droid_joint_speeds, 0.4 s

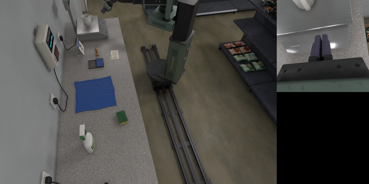R joints -30 70 70 13 -44 -17, 616 362 1105, 54 49 -68, 67 -74 0, 3. Torso joints 760. Base. Camera -656 1751 2131, 31 -52 -80, -86 -51 0

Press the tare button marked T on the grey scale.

[0.00, 0.000, 0.000, 0.00, 0.00, 0.00, 0.93, -0.101, 0.000, 0.000, 0.000]
